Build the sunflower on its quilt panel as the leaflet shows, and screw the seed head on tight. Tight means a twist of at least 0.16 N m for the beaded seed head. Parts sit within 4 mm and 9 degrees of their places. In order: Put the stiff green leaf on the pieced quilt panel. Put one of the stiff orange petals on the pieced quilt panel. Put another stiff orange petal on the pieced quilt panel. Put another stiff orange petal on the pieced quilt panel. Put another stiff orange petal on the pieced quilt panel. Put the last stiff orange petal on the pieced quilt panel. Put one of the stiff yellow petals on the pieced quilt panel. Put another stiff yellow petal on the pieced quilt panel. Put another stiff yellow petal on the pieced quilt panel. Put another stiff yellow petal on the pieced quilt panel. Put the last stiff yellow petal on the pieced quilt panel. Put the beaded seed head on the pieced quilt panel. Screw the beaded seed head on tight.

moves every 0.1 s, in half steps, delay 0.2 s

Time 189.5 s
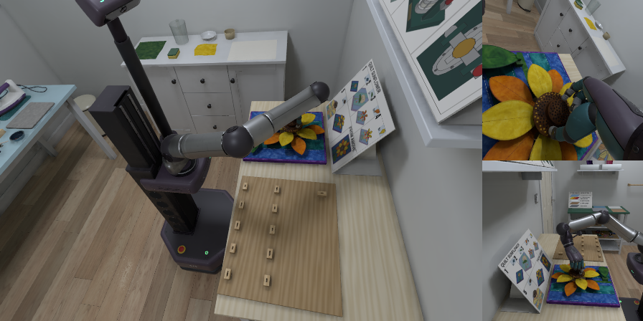C551 R535696455501600500442500582037t515511625i515583625m507544574r490541566l479539559e481645383

Rt500504500i500495500
hold
Rt500504500i500495500
Rt500504500i500495500
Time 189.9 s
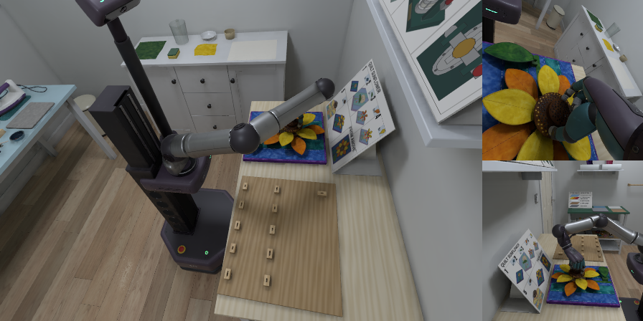C551 R534696455500600500428500569036t515512625i515582625m507544574r490541566l479539559e485648388

Ri499500500
Rt500504500i500501500
R499498498500514500500t500502499i500496499e498504488
R499498498500552500500t500507499i501489499m500500498r500500498l500500499
R497498499500592500500t501512498i502484498m500500497r500500497l500500497
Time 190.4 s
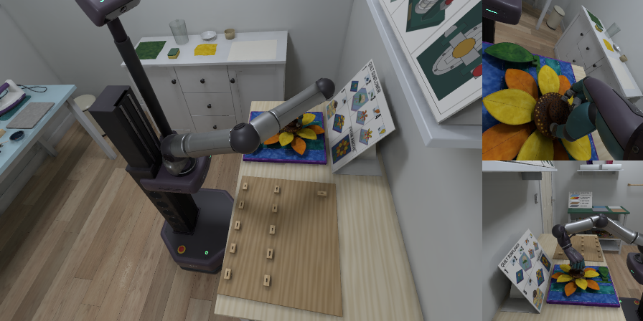C551 R535696454500600500428500569030t515517625i515579625m507544574r490541566l479539559e485648388

R499496498500620500500t501513498m500500497
R499496498502632499500t501514498i501484498m500500497r500500497l501501497
R499496498502636499500i501485497m500500497r500500497
R498498497502636499500m500500497l501501498
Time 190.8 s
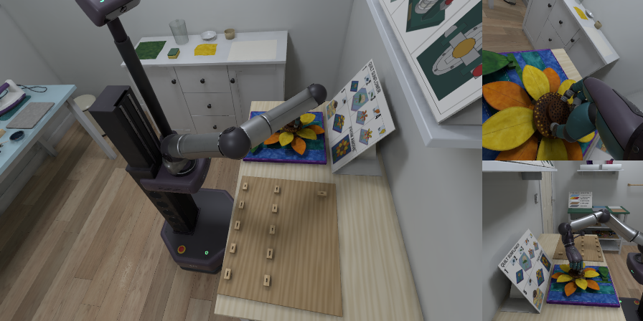C551 R535696455500600499470501595028t515517624i516576625m507544571r490540563l479539557e478642379

R496498498502636499500t501515497m500500497r500500497l500500498
R496500498502634499500
R496500498501624497500m500500497r500501497l500500498
R497498499501616497500
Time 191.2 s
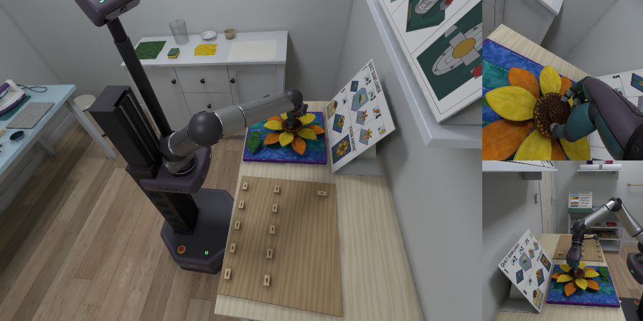C551 R534696455499600499546501589028t515517624i516576625m507544567r490540559l479540554e459623377

R496498498501606497500t503515498i501486498m500500497l500501498
R496498498501598497500m500501498r499501499e439452640
R496496498499594498500
R497496499499596498500
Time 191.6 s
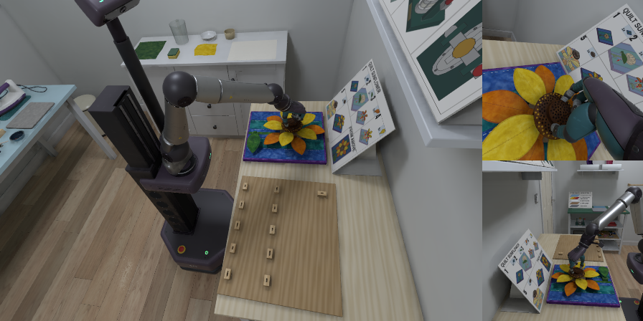C551 R534696455499600500591501542028t514517624i515576625m507544564r490541557l478541552e443604401

R497496499499600498500t503514498m500500499r500501499
R499496498499608498500
R499498498499618498500
R499498498497628499500
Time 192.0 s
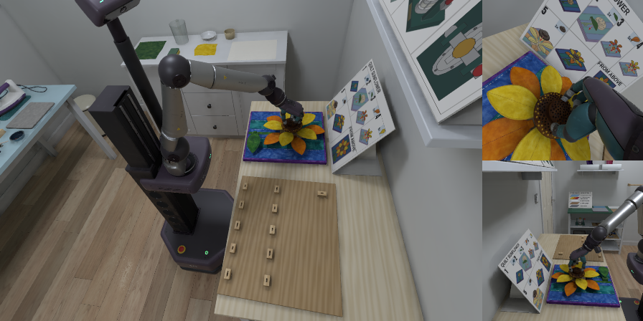C551 R534696455498600501599502488028t515518624i515576625m507545563r490542556l478541551e438601418

R498498501497634499500e571538568
R498498501497636499500
R498498501497636499500
R498498501498636501500
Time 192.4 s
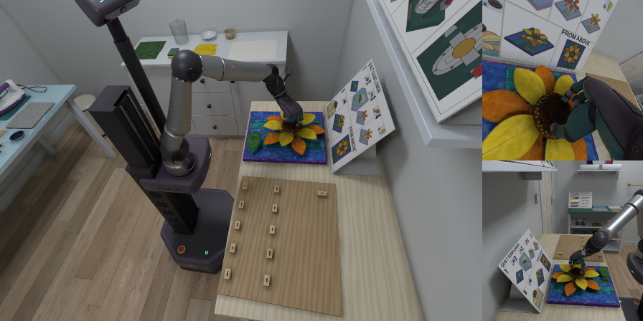C551 R534696455499600502566502425028t515517624i515576625m507545562r490543556l478541551e445604429

R498498501498636501500
R498498501498626501500t504515498
R498498501498588501500
hold
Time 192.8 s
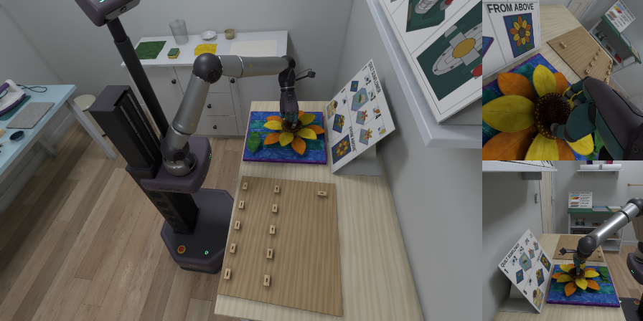C551 R534696455501600501494501400028t514517624i515576625m507545562r490543556l478541551e458614440

hold
hold
hold
Rt503510499i501489499
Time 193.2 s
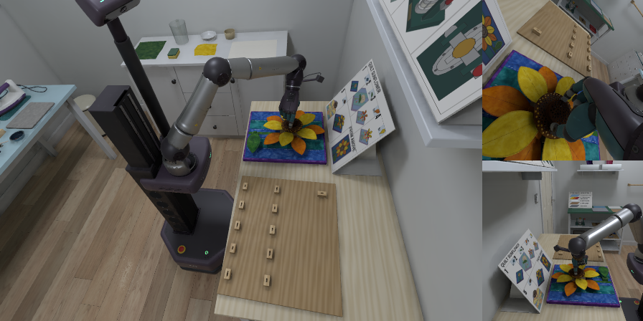C551 R534696455500600500466500406028t515517624i515576625m507545562r490543556l478541551e465620443

Rt501503500i500497500
Rt500499500i500501500
Rt500497500i500503500
Rt500494500i500505500m500500501r500500501
Rt500494500i500505500m500499505r500498503l501498503
Rt500496500i500503500m500498507r500498506l500498505
Rm500498507r500499504
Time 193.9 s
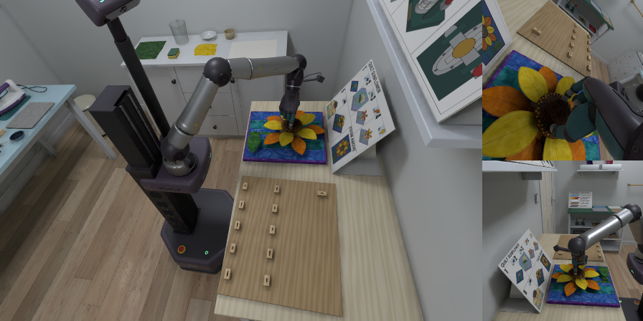C551 R535696455500600500466500406033t515514625i515580626m507545563r490543556l478541551e465621444

R497498499500490500500m500500506
R499496498500454500500m500501505r500500502l501500502e478476485
R499496498500412500500t500501500
R496494498500382500500r500500502
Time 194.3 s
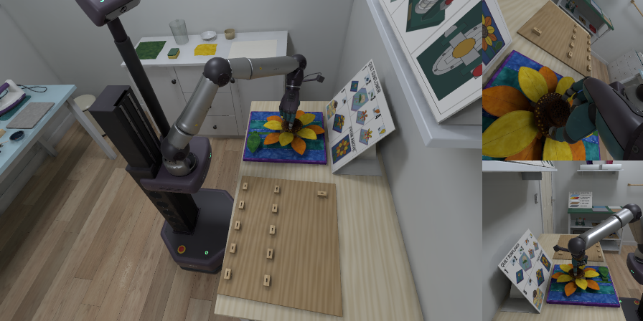C551 R535696455500600500467500406038t515510625i515583626m507543571r490541561l478539556e465620444

R495492498500370500500r500500502l500500502
R497492499500366500500r500500502
R497492499499364498500r500500502l500500502
R497494499499364498500
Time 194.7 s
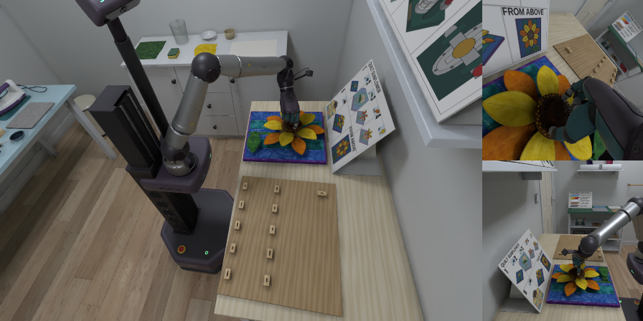C551 R535696455500600501523501403038t515511625i515583626m507544574r490541564l479539558e455611438

R495494498499366498500
R495494498499374498500
R496496500502382499500
R497496499502392499500
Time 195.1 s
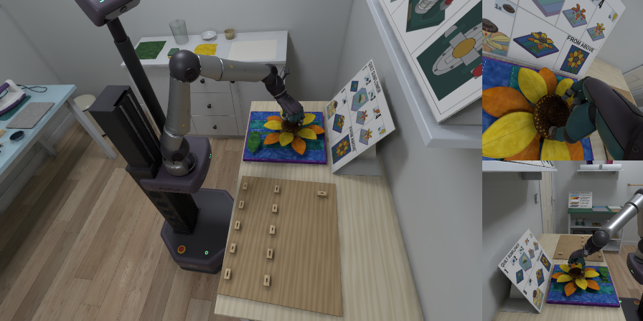C551 R535695455499600500585501447037t515511625i515583626m507544574r490541566l479539560e442603427

R499498498501398497500e501500421
R500496496502404496500
R500498496502402499500
R501496497503400498500
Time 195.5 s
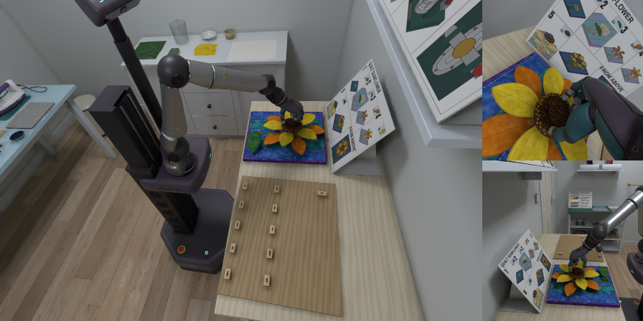C551 R534695455498600499599502510037t515511625i515583626m507544574r490541566l479539560e437601416

R501496497503392498500
R501494497504382500500
R500494496504374500500
R502496495504368500500
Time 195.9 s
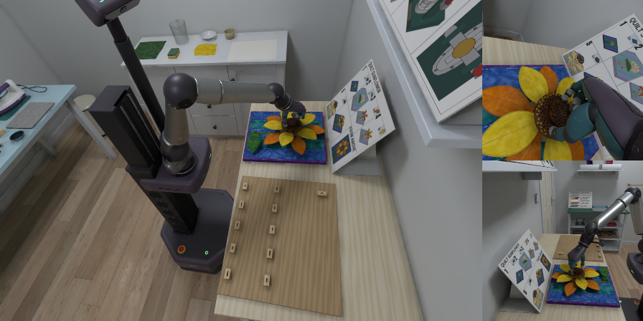C551 R534696455500600497578502563037t515511625i515583626m507544574r490541566l479539560e445606396

R502498495504366500500
R500500496504364502500
R499504498502364503500
R499506498501364502500e612604563
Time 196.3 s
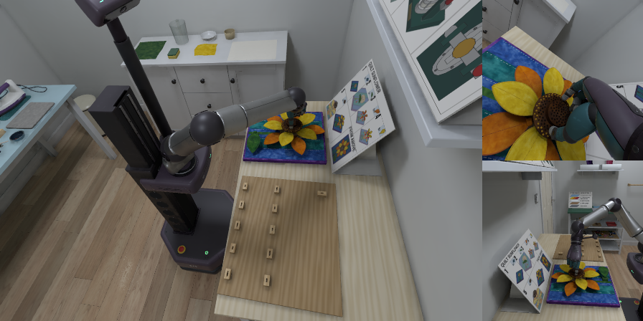C551 R534695455502600498515501599037t515511625i515583626m507544574r490541566l479539560e463626377

R497504499501378502500
R496504498499416503500
R496500498
hold
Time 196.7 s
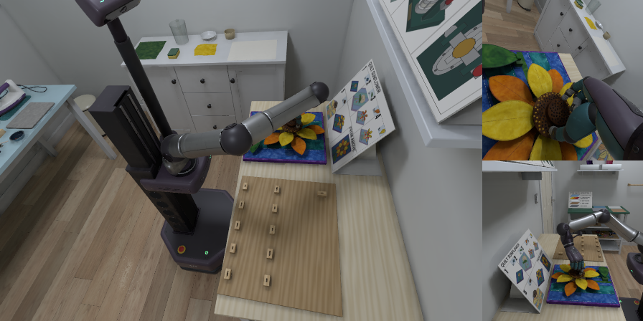C551 R535696455502600500442501582037t515511625i515583626m507544574r490541566l479539560e481643384

Rt500504500i500496500
hold
Rt500504500i500496500
Rt500504500i500495500
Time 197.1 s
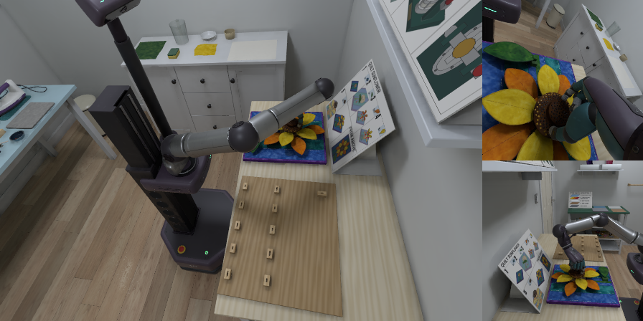C551 R534696455501600500428501569036t515512625i515582626m507544574r490541566l479539560e484646388

Ri500495500
Rt500504500i500499500
Ri501495499
Rt501509498i501490498m500500497r500500498l500500498
Rt501514497i501484497r500500497l501500497
Rm500500497
R499498498500512500500t501514498i502484498m500500497r500500497l501501497
R499498498500552500500m500500497r500500497
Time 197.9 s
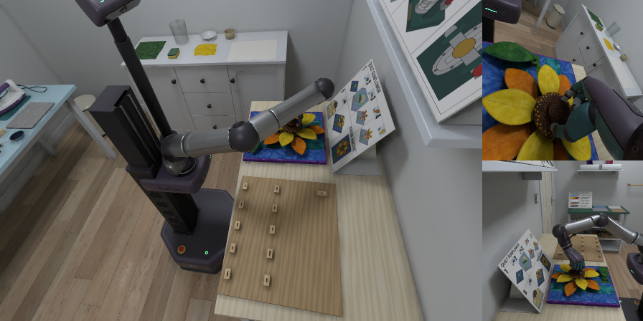C551 R534696455501600500428501569028t515517624i515577625m507544571r490541563l479539558e484646388

R499498498502592499500m500500497l500500498
R499498498502620499500i501484497m500500497r500500497l500500498e414434422
R499498498502632499500
R497498499502636499500m500500497r500501497l500501498
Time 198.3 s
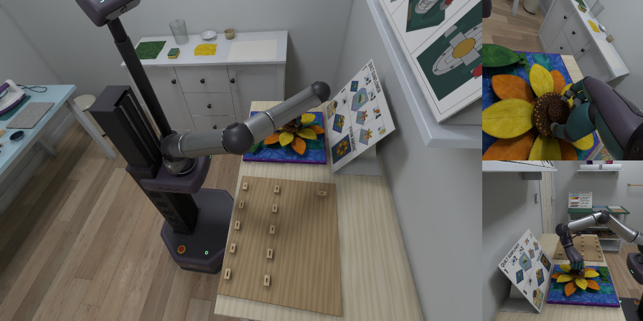C551 R535696455501600499453501588028t515517624i516576626m507544568r490541560l479540555e480643383

R497498499502636499500
R497498499502636499500
R497500499502632499500i501486497m500501498r500501498l500501498
R497500499501622497500
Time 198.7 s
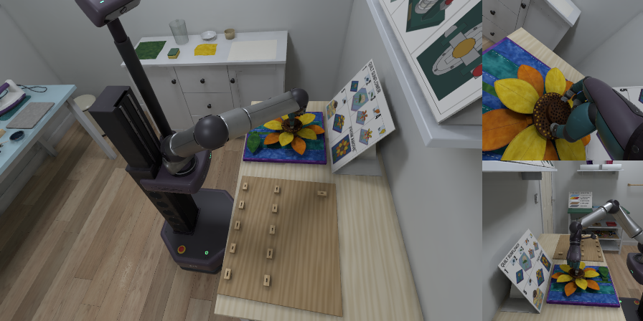C551 R534696455500600499528501596028t515517624i515576625m507544565r490541557l478541552e463627377

R497500499501612497500
R497500499501602497500
R497498499501596497500
R497498499501592497500
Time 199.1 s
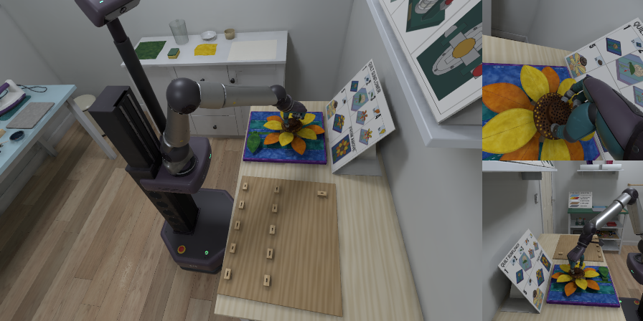C551 R534697455499600499583502555029t514516624i515575625m507545563r490542556l478542551e446607396

R497498499501592497500t504515498r499501500
R496498498501598497500e489496578
R496498498499604498500
R497498499498616497500
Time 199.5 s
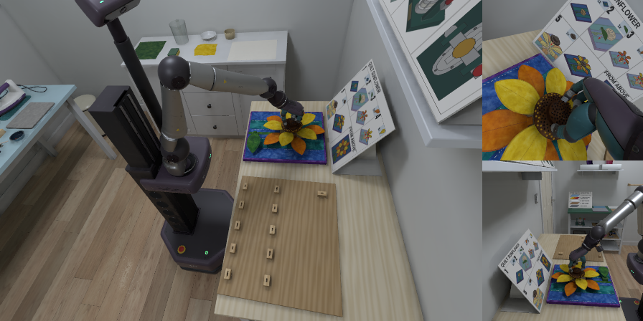C551 R534696455499600500600501505029t514517624i515576625m507545563r490543556l478542551e438601417

R498498501496626498500
R498498501496632498500
R498498501497634499500
R497498499497636499500
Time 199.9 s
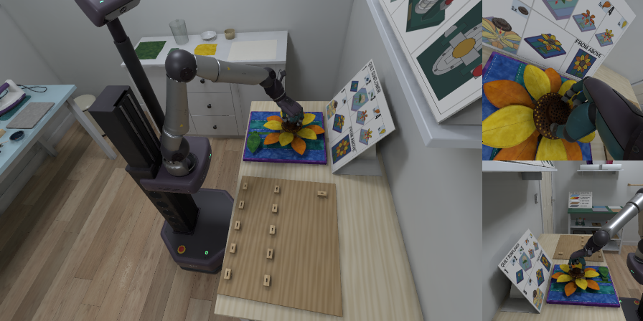C551 R534696455499600501582501442028t515517624i515576625m507545563r490543556l478542551e441603428

R497498499498636501500
R498498501498636501500
R498498501498630501500e588576542
R498498501498596501500
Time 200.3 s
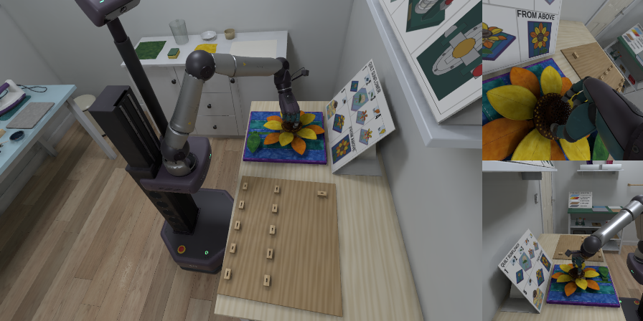C551 R534696455500600501517501402029t514517624i515576625m507545563r490543556l478542551e453611440

R498498501498554501500
hold
hold
R499498498
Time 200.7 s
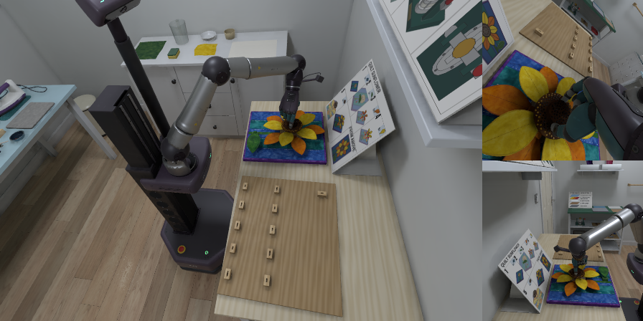C551 R534696455500600500467500406028t514517624i515576625m507545563r490543556l478542551e464620445

hold
Rt502508499i501492499
Rt500501500i500499500
Rt500498500i500502500
Rt500496500i500504500
Rt501494500i500505500m500499502r500499502l500499501
R497498499m500499506r500498504l500499504
Rm500498507r500499503l501498506
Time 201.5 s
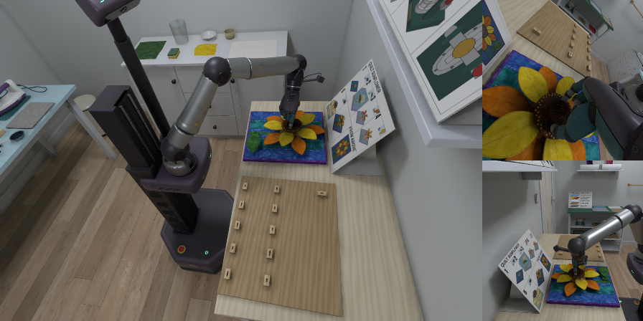C551 R535696455500600500466500406032t514515624i514579625m507545563r490543556l478542551e465621445

Rt500499500m500499507r500499506
R497498499500480500500m500500505l500500502
R497496499502440499500t500501500m500501504r500500504l500500502
R497494499502402499500i501500500r500500502
